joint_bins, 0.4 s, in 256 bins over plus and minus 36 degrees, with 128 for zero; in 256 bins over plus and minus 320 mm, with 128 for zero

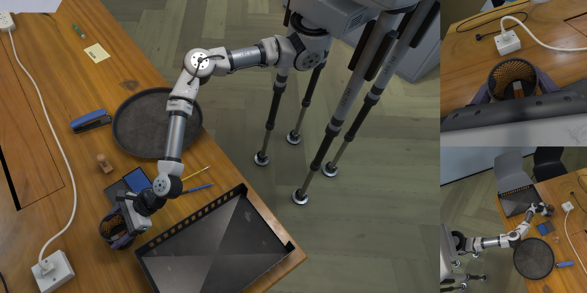R joints 25 97 -116 74 -142 50 -85, 1031 51 72, 84 -17 -51, -20 -98 -1, 79. Torso joints 555. Camera 954 469 934, -34 -44 -83, -79 62 -1

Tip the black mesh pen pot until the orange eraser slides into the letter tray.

131 143 135 133 146 131 116 161 128
